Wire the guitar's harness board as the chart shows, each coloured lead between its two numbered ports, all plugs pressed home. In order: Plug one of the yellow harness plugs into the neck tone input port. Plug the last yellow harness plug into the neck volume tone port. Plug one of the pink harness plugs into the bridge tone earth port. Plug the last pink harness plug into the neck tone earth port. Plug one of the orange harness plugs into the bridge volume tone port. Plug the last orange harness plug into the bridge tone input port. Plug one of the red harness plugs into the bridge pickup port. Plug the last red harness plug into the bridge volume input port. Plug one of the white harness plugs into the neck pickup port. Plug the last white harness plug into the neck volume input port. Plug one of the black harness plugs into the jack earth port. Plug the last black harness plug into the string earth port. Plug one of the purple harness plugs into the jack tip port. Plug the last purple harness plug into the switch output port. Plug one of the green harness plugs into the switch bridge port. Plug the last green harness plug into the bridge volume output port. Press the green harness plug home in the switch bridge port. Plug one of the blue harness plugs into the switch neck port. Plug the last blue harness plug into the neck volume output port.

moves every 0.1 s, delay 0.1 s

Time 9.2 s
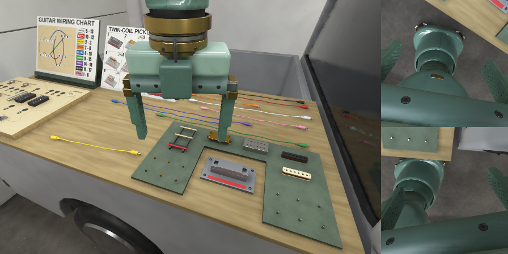C537 R583552287500600500600500495110e634517240 L499548304500600500600500495110e429494286 E503537

hold
E509499
E533497
E566495
E599492
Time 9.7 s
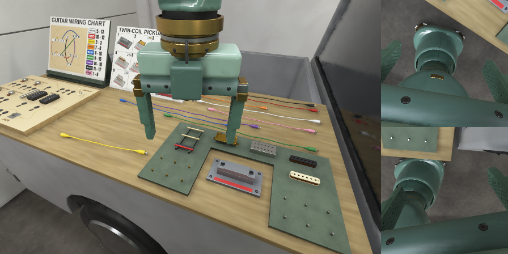C537 R587552281500600500599500488110e634517230 L505548304500600500599500488110e433494291 E507537

E622490
E630489
E621490
E598492
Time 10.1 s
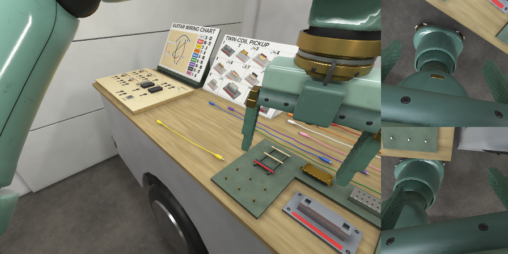C534 R602553233500600500581500441110e619518165 L541549293500600500581500442110e473495316 E536534

E563495
hold
hold
hold
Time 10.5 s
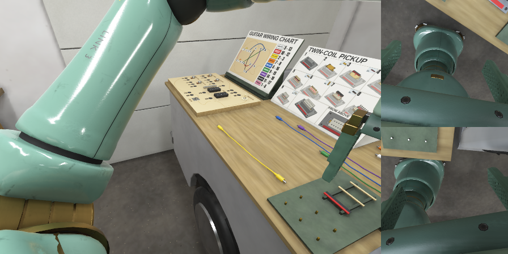C533 R600553205500600500562500421110e598519136 L558549280500600500562500422110e498495321 E552533

hold
hold
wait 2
B500503499
B501511496
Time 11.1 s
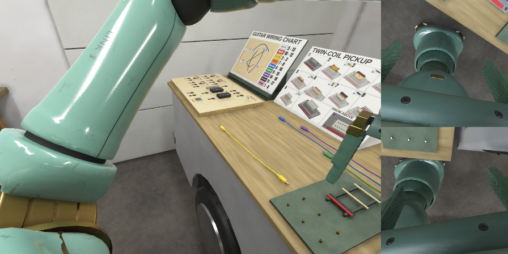C533 R600553204500600500561500421110e597519135 L558549279500600500561500421110e499495321 E552533

R499499501 B503520492
L498500502 B504529488
B505537484
B506545481
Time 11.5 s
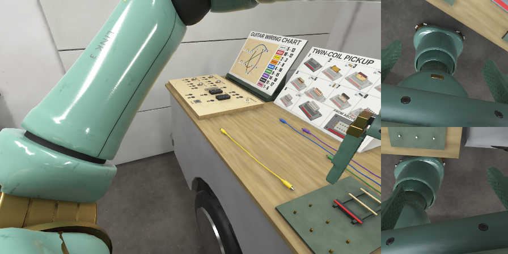C533 R600553204500600500561500421110e599519134 L558549279500600500561500421110e499495319 E552533

B507551479
B508557477
B509562474
B509566472
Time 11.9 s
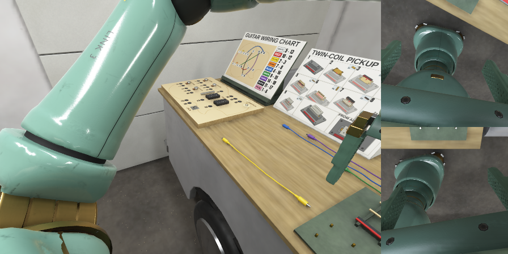C533 R600553204500600500561500421110e600519133 L558549279500600500561500421110e500495318 E552533

B509568472
B510569472
B510569472
R500500500 B510568472
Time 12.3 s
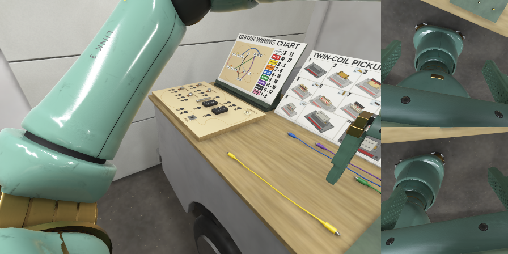C533 R600553204500600500561500421110e600519133 L558549279500600500561500421110e500495318 E552533

B509565473
B508561475
L500499499 B508557477
B507550479
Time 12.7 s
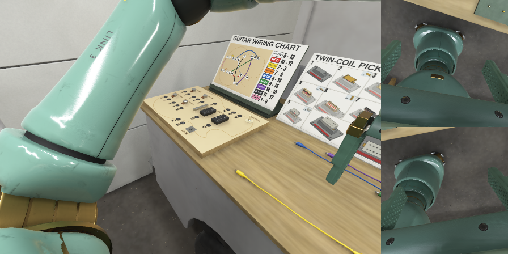C533 R600553204500600500561500421110e600519133 L558549279500600500561500421110e500495318 E552533

B506543482
B504535486
B503527489
B502518492
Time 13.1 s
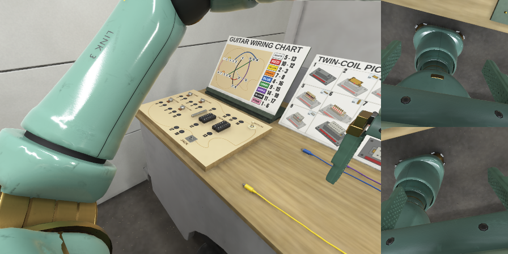C533 R600553204500600500561500421110e598519134 L558549279500600500561500421110e500495319 E552533

B501509496
hold
hold
hold
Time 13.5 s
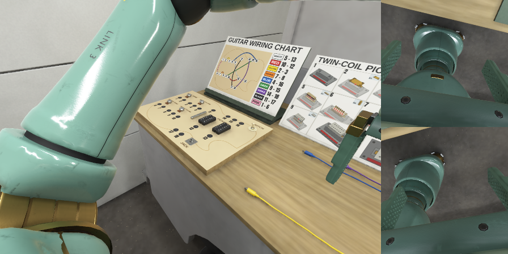C533 R600553204500600500561500421110e597519135 L558549279500600500561500421110e499495321 E552533

hold
E496501
E477505
E446512
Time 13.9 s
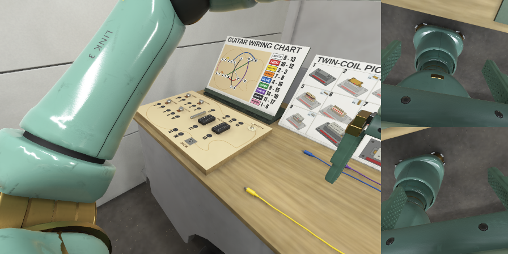C533 R600553205500600500562500422110e598519136 L558549280500600500562500422110e498495321 E551533

E413519
E390525
E384526
E396523
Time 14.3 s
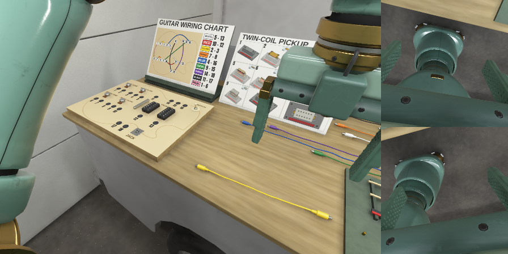C538 R601551242500600500586500449110e624517176 L536547297500600500586500449110e465493314 E531538

E425517
hold
hold
hold
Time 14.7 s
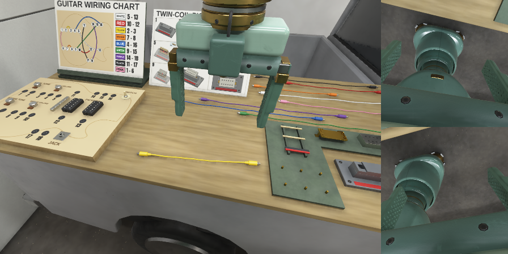C542 R592550273500600500598500478110e634515217 L512546304500600500598500478110e440492299 E513542

hold
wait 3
L498501501500501501500
L497504503500503502495
L495508505500505504500
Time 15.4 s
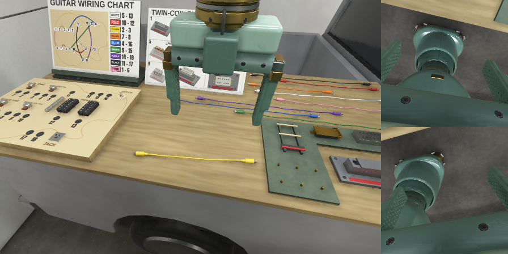C542 R592550274500600500598500479110e634515219 L511546305499600500598501478110e440492298 E512542

L492511507500508505495
L489514509500510507500
L487516511499512509493
L486517512498513510500
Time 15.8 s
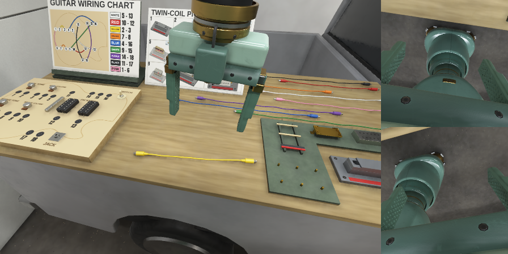C542 R592550274500600500598500479110e634515219 L508551308492600500594508468100e441495300 E512542

L486518512498513510494
L485517512498513509500
L484516512498513509495
L483516511497513510500
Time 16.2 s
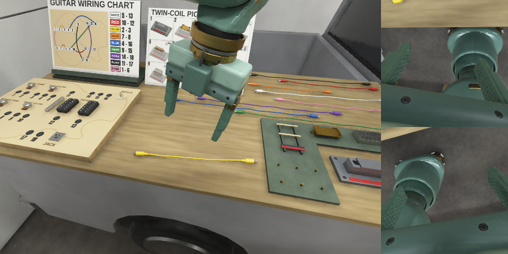C542 R592550274500600500598500479110e634515219 L502558313478597500584519449087e443499304 E512542

L484515510497513510494
L485514510496513510500
L484514510496513510494
L484513510495513510500
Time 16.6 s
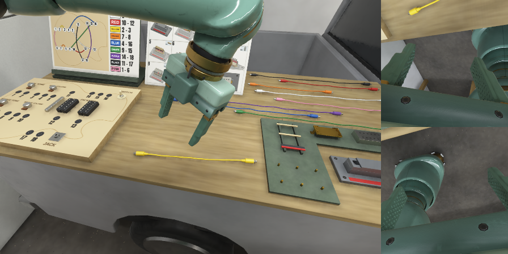C542 R592550274500600500598500479110e634515219 L495565318464593501569527433076e444504306 E512542

L484512509495513510494
L484511508494513509500
L484511508494512510495
L484511509494512510500e505505502
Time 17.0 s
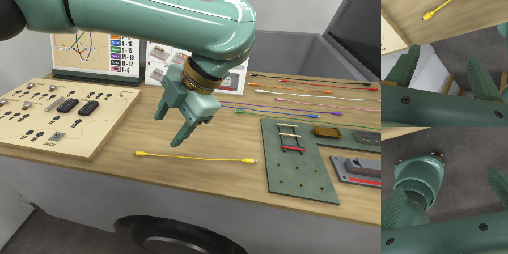C542 R592550274500600500598500479110e634515219 L488571322451587502550530419064e445508308 E512542

L484510509493512510495e506501500
L484509507492512509500
L485508507492511509494e505503501
L484508507492511510500
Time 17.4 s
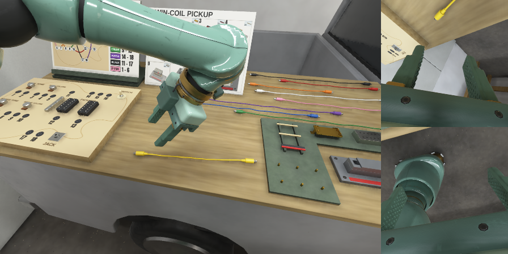C542 R592549273500600500598500479110e634515219 L481575326439579502530526408054e447510309 E512542

L485508507492511510495e508501500
L485507507492511510500
L485505506492510509495
L485506506491510509500e503506502
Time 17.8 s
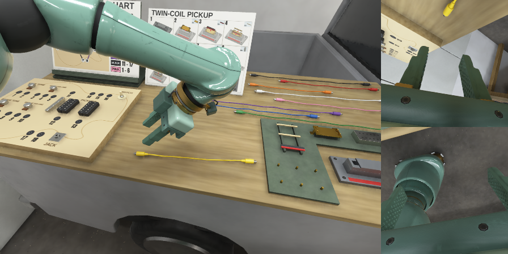C542 R592550274500600500598500479110e634516219 L475579330428570504511517402043e450512310 E512542

L486505506491509509497
L489503505493508508500e505502500
L491502504494506506500
L494502503496504504500e504499499
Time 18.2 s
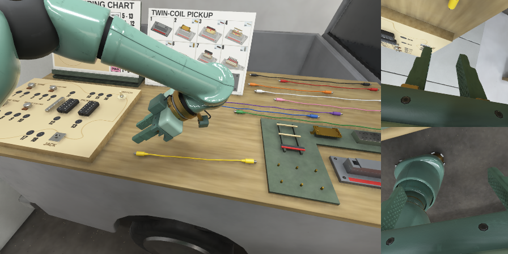C542 R592550274500600500598500479110e634515219 L469581332421561506496505400035e452513310 E512542

L496501502497503503500
hold
L499500499500501500503
hold
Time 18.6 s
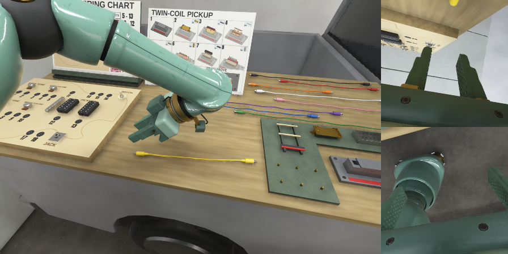C542 R592550274500600500598500479110e634515219 L467582333418557507492500400035e453513310 E512542

L500499500500500500495
L500499500
hold
hold
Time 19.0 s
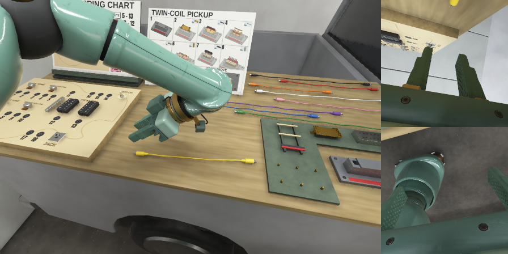C542 R592550274500600500598500479110e634515219 L467582333418557507491500400033e453513310 E512542

L499502500
L499504500
L499508500500500500503
L499512500
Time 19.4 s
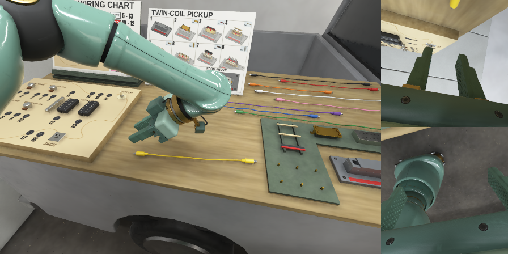C542 R592550274500600500598500479110e634515219 L467583333418557507491500400035e453514310 E512542

L499516500500500500495
L499518500500500500493
L499520500
L499520500e498518505
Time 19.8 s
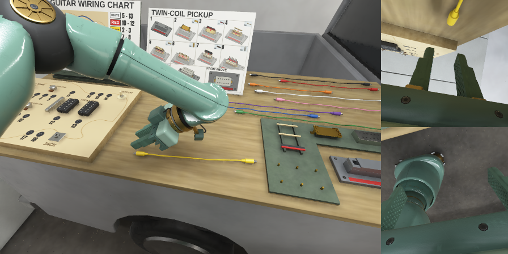C542 R592550274500600500598500479110e634515219 L467591334418557507492500400029e453519312 E512542

L499517500
L499514500
L499509500
L500505500501500499503
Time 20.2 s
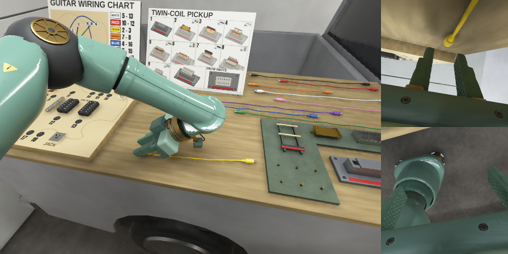C542 R592550274500600500598500479110e634515219 L466598334418557507492500400029e453526314 E512542

L500502500
L500501499500500500496
hold
hold
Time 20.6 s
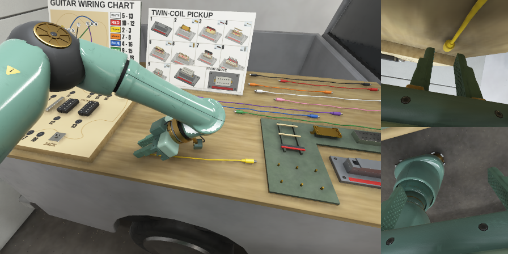C542 R592550274500600500598500479110e634516219 L466599334418557507492500400028e453527314 E512542

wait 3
L500500500
L499502499
L500504499
L500505499
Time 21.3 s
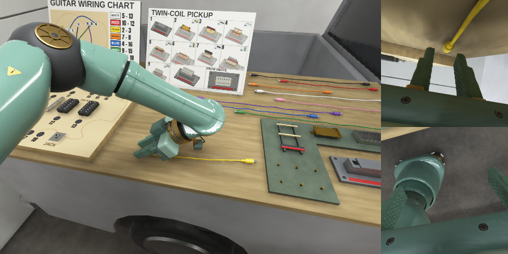C542 R592550274500600500598500479110e634516219 L466600334418557507492500400028e453527314 E512542

L500506499
L500506499
L500505500
L500504500
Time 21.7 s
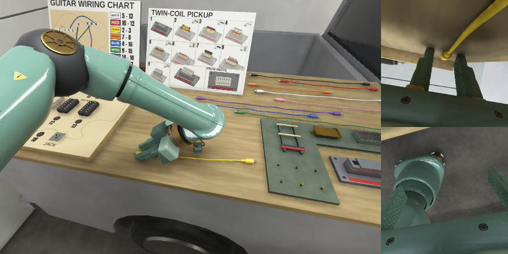C542 R592550274500600500598500479110e634516219 L466602334418557507492500400028e454530314 E512542

L500504500500500499472
hold
hold
hold
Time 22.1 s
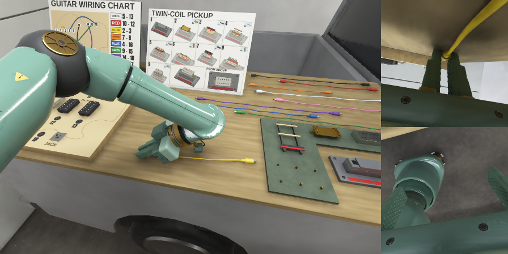C542 R592550274500600500598500479110e634516219 L467602334418557507491500400010e454530315 E512542

hold
hold
L499501501
L499497501
L500490501
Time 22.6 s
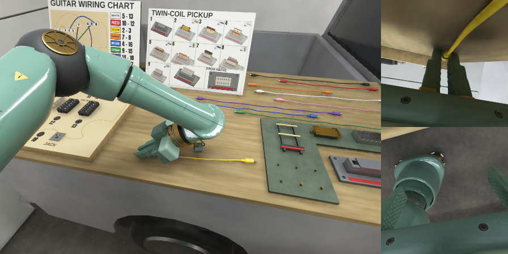C542 R592550274500600500598500479110e634516219 L467602334418557507492500400010e454530314 E512542

L501484499501500499500
L505482498502499497500
L509483499502498494500e494489498
L513487499503498491500
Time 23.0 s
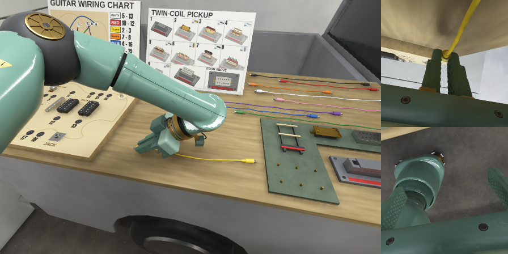C542 R592550274500600500598500479110e634516219 L468596334420560508492502400010e453525314 E512542

L516490499505497489500
L519492498506496487500
L521493498506496486500
L521493499506496486500
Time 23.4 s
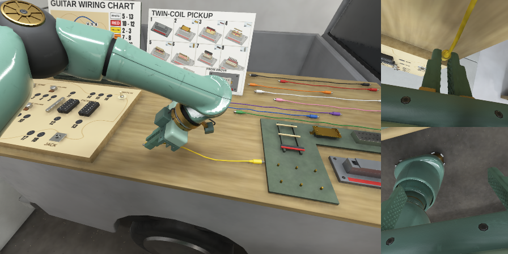C542 R592550274500600500598500479110e634516219 L476592333432572509498510401010e449522313 E512542

L521492499506495485500
L521490500505495485500
L520488500505495485500
L519487500506495485500
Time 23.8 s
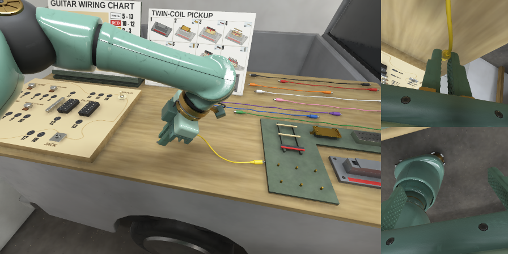C542 R592550274500600500598500479110e634516219 L485588333448585511508518402010e446520313 E512542

L518486500506495485500
L518484501505494486500e488500500
L518482502504494485500
L517481502504494485500
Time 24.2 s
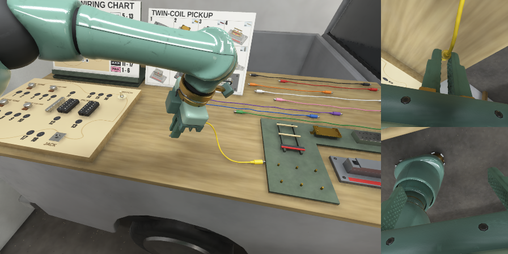C542 R592550274500600500598500479110e634515219 L493581333467593515521523405010e441517312 E512542

L516478502505494486500
L515478502505494486500
L514478503505494485500
L512476503504494485500
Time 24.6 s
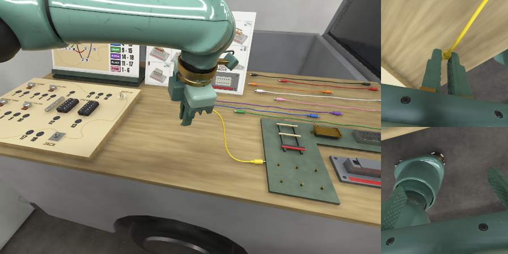C542 R592549274500600500598500479110e634515219 L500572334486597519535523409010e437515311 E512542

L511475502504494485500
L511473503504494485500
L510472503504494485500
L508471503504494485500
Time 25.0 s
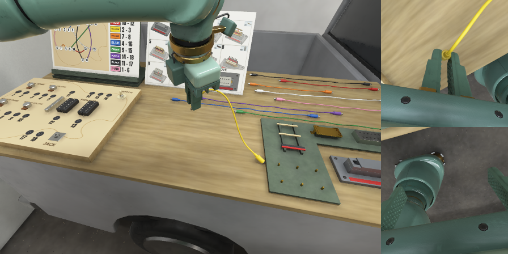C542 R592549273500600500598500479110e634515219 L505561336506597525548519414010e431513310 E512542

L507471503504494486500
L506470503503494485500
L505469502503494485500
L503469502503494485500
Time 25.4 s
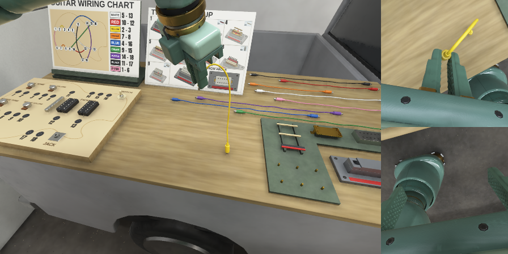C542 R592549273500600500598500479110e634515219 L508548337524592531559511420010e425511308 E512542

L502470501503495486500
L501473501503496488500
L501478501502496490500
L500485501501497493500
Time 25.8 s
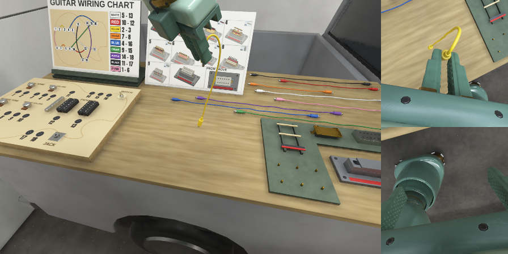C542 R592549273500600500598500479110e634515219 L509536338539584537566503425010e420510306 E512542

L500490501501498496500
hold
hold
hold
